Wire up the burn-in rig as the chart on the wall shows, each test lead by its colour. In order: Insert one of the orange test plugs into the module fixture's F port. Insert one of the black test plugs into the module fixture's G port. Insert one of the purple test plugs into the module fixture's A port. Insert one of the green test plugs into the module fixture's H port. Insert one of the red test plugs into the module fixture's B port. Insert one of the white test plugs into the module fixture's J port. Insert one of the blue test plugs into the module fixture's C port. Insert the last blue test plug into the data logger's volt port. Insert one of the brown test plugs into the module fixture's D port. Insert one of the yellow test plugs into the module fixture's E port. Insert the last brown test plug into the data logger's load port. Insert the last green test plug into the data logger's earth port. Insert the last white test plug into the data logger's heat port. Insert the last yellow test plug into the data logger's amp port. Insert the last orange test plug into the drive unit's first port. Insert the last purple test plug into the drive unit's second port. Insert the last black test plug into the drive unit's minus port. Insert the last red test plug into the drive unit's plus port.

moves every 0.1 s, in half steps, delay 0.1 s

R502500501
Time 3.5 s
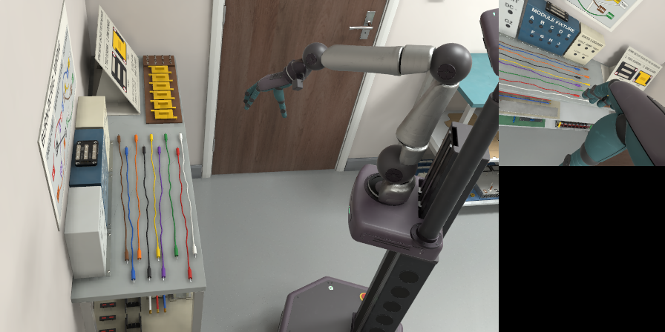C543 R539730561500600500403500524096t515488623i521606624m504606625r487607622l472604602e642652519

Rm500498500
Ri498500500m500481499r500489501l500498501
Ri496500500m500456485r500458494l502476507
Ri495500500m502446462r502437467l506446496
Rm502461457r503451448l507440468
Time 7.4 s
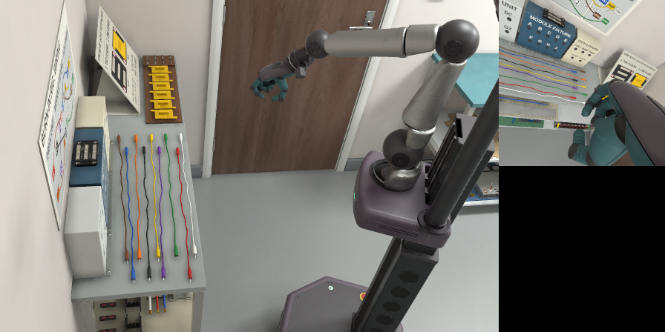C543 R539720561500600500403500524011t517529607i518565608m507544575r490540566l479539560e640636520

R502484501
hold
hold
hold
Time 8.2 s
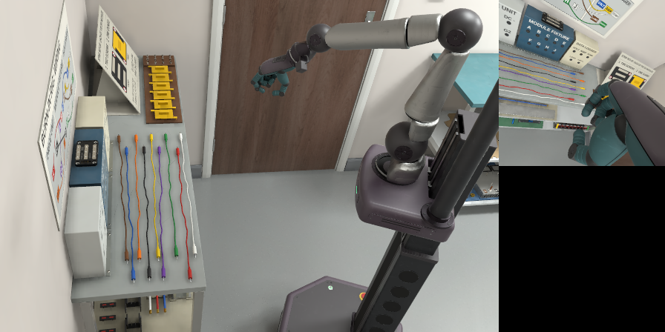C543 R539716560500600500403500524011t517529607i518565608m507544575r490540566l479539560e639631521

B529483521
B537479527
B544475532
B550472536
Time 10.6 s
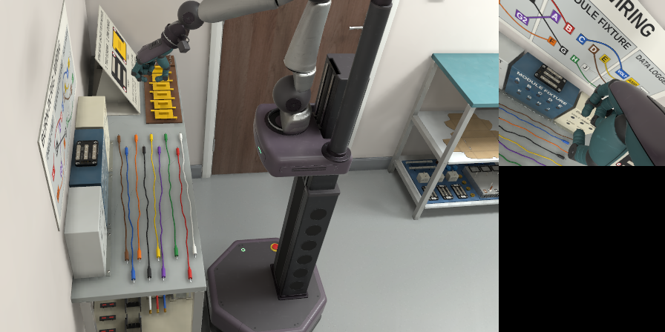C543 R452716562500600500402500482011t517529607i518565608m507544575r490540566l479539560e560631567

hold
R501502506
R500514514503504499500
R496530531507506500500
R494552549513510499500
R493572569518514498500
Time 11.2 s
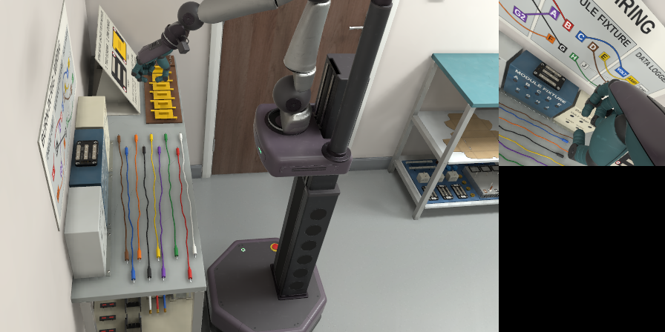C543 R452718564500600501401500484011t517529607i518565608m507544575r490540566l479539560e559631567

R496590586524516499500e444502490
R502598599531516501500e436504482
R510602605535514501500e430506471
R518600607539510502500e425510461
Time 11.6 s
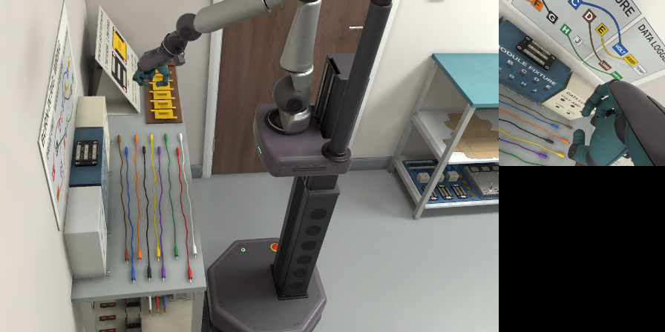C543 R451730576502599513400503492011t517529607i518565608m507544575r490540566l479539560e551631566

R526592606543504504500
R532578600544498505500
R536560591544494505500
R535542578542490506500e440526424
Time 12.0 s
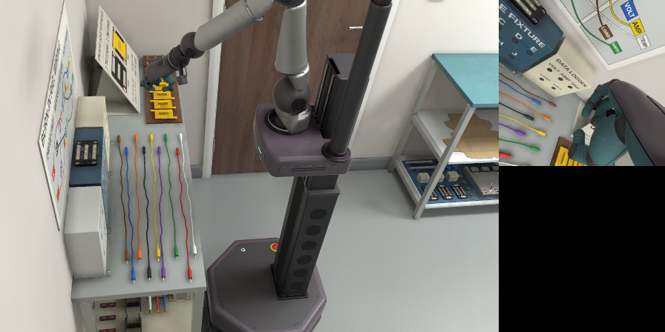C543 R453744591502595531400503497011t517529607i518565608m507544575r490540566l479539560e540633559

R533526562537486505500e449528421
R531514547532484506500e459528423
R529504533527484506500e470526430
R525498524521484504500e477524440
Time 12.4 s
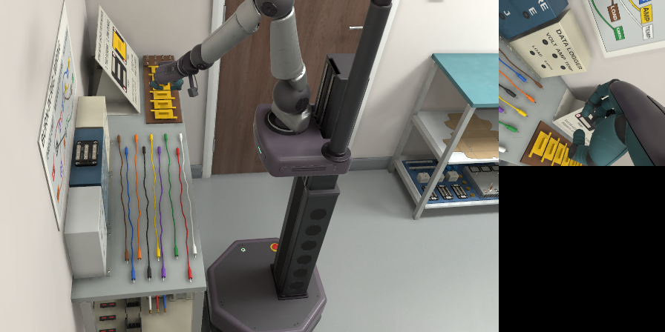C543 R459751605496585552400501490011t517529607i518565608m507544575r490540566l479539560e531636548

R519494515517488504500e484520451
R513496509511490502500e490514465
R508496505e494508480
Re497506491
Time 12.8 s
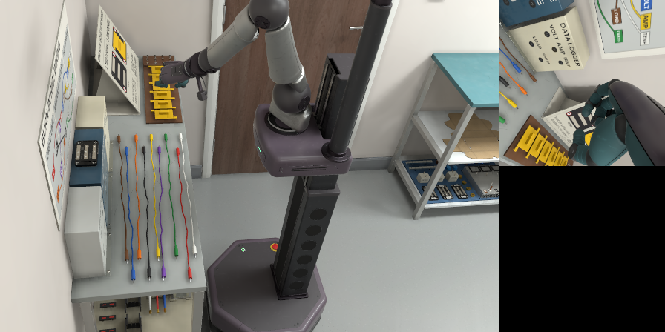C543 R461750608490579560401500483011t517529607i518565608m507544575r490540566l479539560e528639540

hold
hold
hold
R494484506
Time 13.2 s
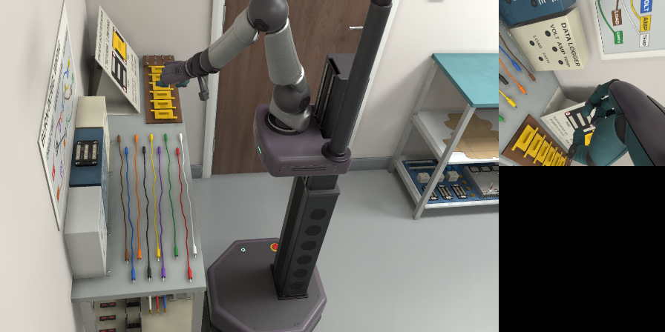C543 R462750608489579561402500482011t517529607i518565608m507544575r490540566l479539560e528640539

R482472512
R457474525
R436494535
R422536539
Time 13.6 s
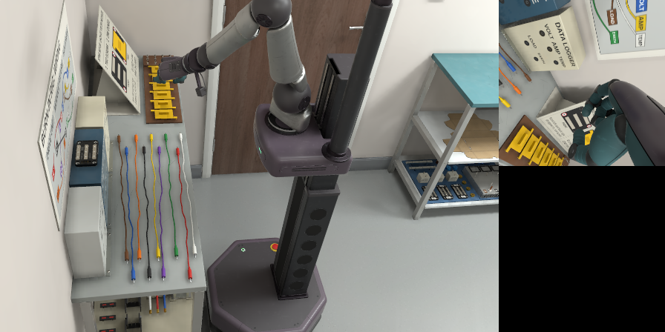C543 R459747610489579561402500482011t517529607i518565608m507544575r490540566l479539560e530639542

R419578533
R428614527
R436632520
R445640519499500502500
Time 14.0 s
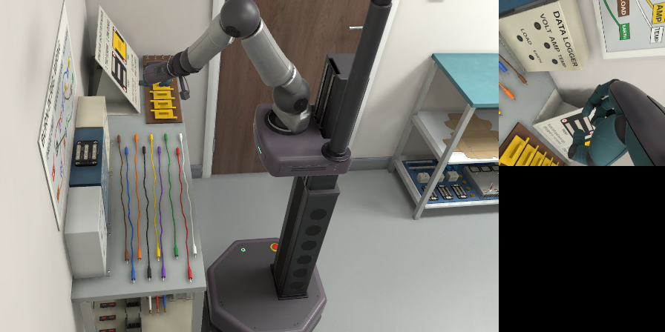C543 R445758615489579561402501482011t517529607i518565608m507544575r490540566l479539560e512647542

R450642515
R453644513e388652481
R455644511e403654487
R457646510e418654494
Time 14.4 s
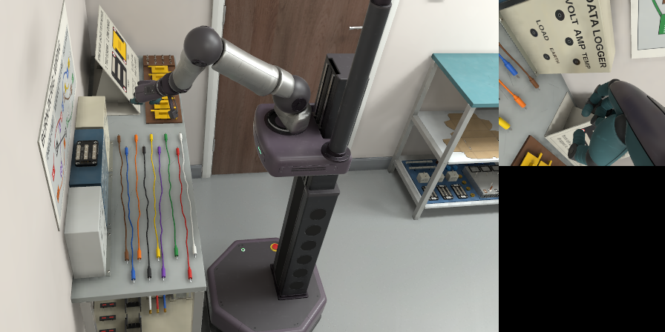C543 R437780618489579561402501482011t517529607i518565608m507544575r490540566l479539560e490669539

R457644510e433650497
R463640509e447644501
R466630509e459634504
R477614506e472616503
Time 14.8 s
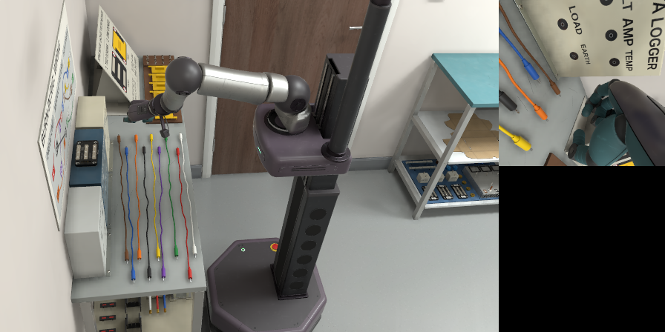C543 R430800619489579561402500482011t517529607i518565608m507544575r490540566l479539560e478692538

R483592503
R492560502
R497532501
hold
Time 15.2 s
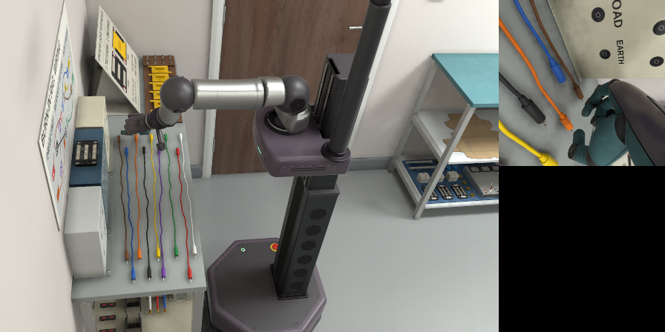C543 R427816620489579561402500482011t517529607i518565608m507544575r490540566l479539560e475708539

hold
hold
hold
R497514501t500502499i500498499m500500499
R494530501500498500500t501507497i501494497m500500497r500500498l500501498
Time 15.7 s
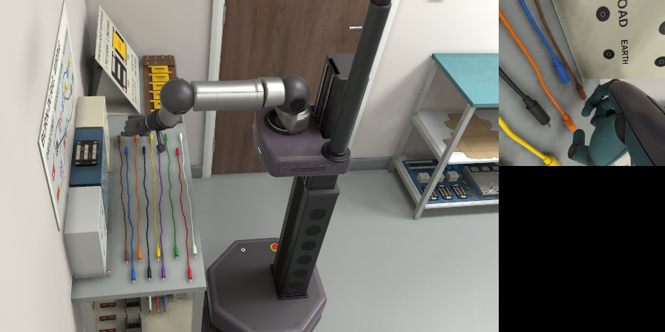C543 R427817620489579561402500482011t517529607i518565608m507544575r490540566l479539560e474710539

R496540502t500503499i500497499m500500499r500500499l500501500
R499538502t501506498i501494498m500500498r500500498l500500498
R502526501500498500500t500499501i500500501m500500501r500500501l500500501
Rt499498501i499502501m500500502
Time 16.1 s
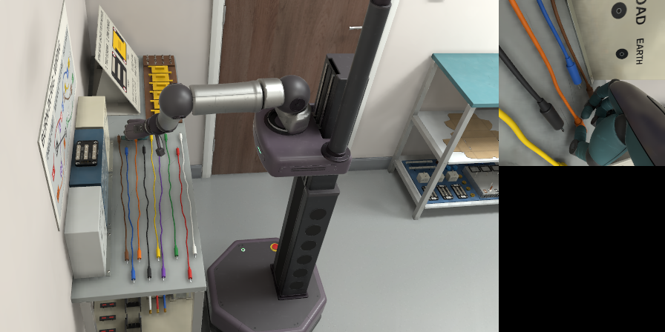C543 R426823620489579561402500481002t518535605i519559606m507544572r490540564l479539558e474714540

R502504501t499496502i499504502
hold
Rt500497502i499504503
Rt501497502i499505503
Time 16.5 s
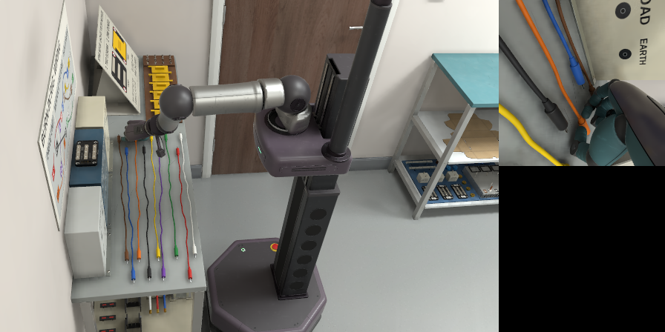C543 R426824620488579561402500481004t517533605i518560606m507543574r490540566l479539559e474716540

Rt501502502i500498503
Rt500503501i500497502
Ri500496501
Rt501504500i501495501
